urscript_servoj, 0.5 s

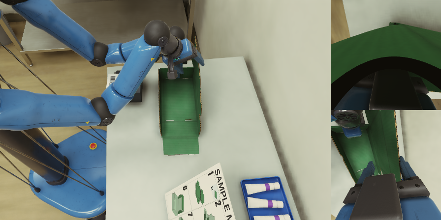R joints -26 39 104 -5 -110 -66, 627 33 1130, 52 17 -84, 85 -5 52, 70. L joints -5 28 86 0 -110 1, 603 174 913, 7 0 -100, -6 -100 0, 13. Torso joints 679. Base. Camera 482 -560 1827, 5 51 -86, 100 -9 0
servoj([-0.4560, 0.6867, 1.8075, -0.0844, -1.9173, -1.1603]) # right
rq_move(65) # right
servoj([-0.0807, 0.4905, 1.4992, -0.0024, -1.9208, 0.0173]) # left
rq_move(221) # left
set_torso([0.679])
set_base([0.000, 0.000, 0.0000])

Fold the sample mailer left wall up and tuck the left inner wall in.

servoj([-0.0840, 0.4865, 1.5164, -0.0041, -1.9305, 0.0154]) # left
rq_move(231) # left
set_base([0.000, 0.000, -0.0001])
